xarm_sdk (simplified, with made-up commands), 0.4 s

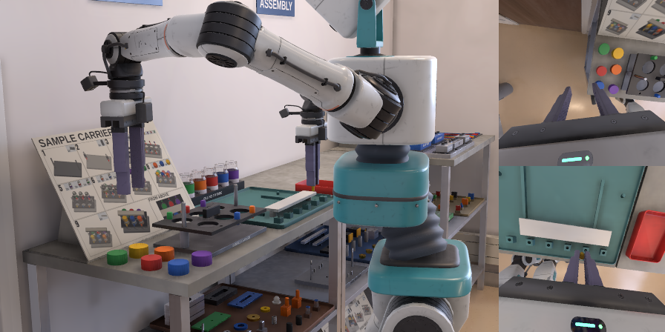R 265 -405 77, 0 -1 -100, -26 -97 1, 12. L 494 290 197, 0 0 -100, 0 -100 0, 53. Base. Camera -61 1422 446, 27 -95 -17, -96 -27 -2
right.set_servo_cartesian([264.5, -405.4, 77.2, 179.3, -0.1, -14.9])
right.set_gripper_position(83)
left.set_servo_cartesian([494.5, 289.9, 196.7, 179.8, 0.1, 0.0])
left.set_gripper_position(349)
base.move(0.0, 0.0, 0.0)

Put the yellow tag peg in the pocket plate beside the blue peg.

right.set_servo_cartesian([291.4, -306.0, 92.9, 179.9, 0.0, -14.9])
right.set_gripper_position(3)
left.set_servo_cartesian([494.3, 289.8, 196.9, 179.8, 0.1, 0.0])
